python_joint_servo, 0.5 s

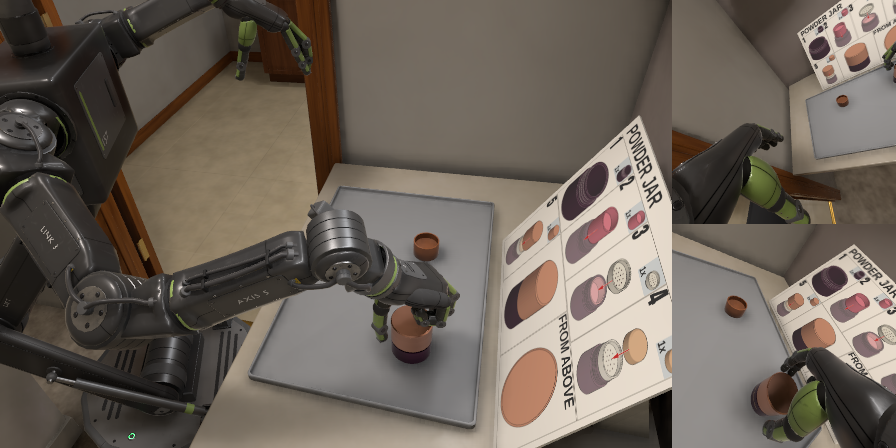R joints 56 52 -28 67 68 -76 -21, 590 -450 65, -1 -2 -100, 95 32 -1, 73, tips 15 2 124, 23 90 125, 7 91 125, -10 41 66, -21 40 59. L joints 107 10 -69 101 73 -110 84, 425 -32 282, 0 0 -100, -100 0 0, 96, tips 15 12 123, 21 -106 124, 4 -106 125, -13 -107 122, -28 -104 102. Torso joints 355. Camera 484 -900 624, 2 77 -63, 99 -9 -7
right.servo_j([0.971, 0.910, -0.492, 1.173, 1.193, -1.320, -0.365])
right.gripper.move(0.073)
right.move_thumb(0.015, 0.002, 0.124)
right.move_index(0.023, 0.090, 0.125)
right.move_middle(0.007, 0.091, 0.125)
right.move_ring(-0.010, 0.041, 0.066)
right.move_little(-0.021, 0.040, 0.059)
left.servo_j([1.870, 0.182, -1.197, 1.770, 1.278, -1.925, 1.471])
left.gripper.move(0.096)
left.move_thumb(0.015, 0.012, 0.123)
left.move_index(0.021, -0.106, 0.124)
left.move_middle(0.004, -0.106, 0.125)
left.move_ring(-0.013, -0.107, 0.122)
left.move_little(-0.028, -0.104, 0.102)
torso.move(0.355)

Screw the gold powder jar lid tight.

right.servo_j([1.221, 0.764, -0.527, 0.670, 1.380, -1.568, -1.196])
right.gripper.move(0.053)
right.move_thumb(0.015, 0.013, 0.124)
right.move_index(0.023, 0.080, 0.125)
right.move_middle(0.007, 0.081, 0.125)
right.move_ring(-0.010, 0.040, 0.065)
right.move_little(-0.021, 0.039, 0.060)
left.servo_j([1.871, 0.181, -1.196, 1.771, 1.279, -1.927, 1.473])
